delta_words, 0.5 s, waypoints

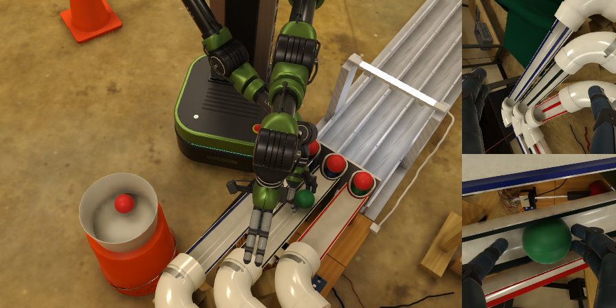R 269 1358 675, 27 91 -32, 62 9 78, 81, tips 0 -50 146, 12 49 147, -12 49 146. L 77 934 359, -15 72 -68, 15 70 70, 126, tips 0 75 145, 12 -74 147, -12 -74 147. Camera 1831, 2 85 53, 100 -2 0

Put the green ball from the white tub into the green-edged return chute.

R left 12 up 82 away 13 open 1t500500500i500501500m500501500 L right 0
